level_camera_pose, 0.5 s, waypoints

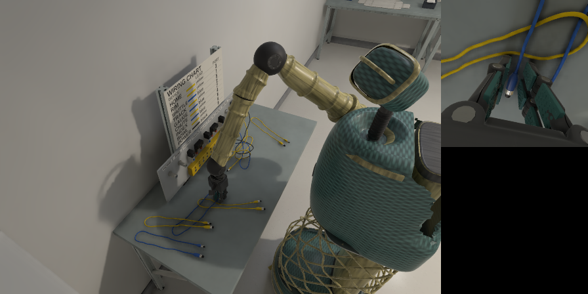R -53 1090 767, 2 100 2, -77 0 63, 23. Base. Camera 1109, -3 70 71, 100 5 0
R487773442502600502423500563023 B500500500

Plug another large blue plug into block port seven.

R485773440502600502423500564023
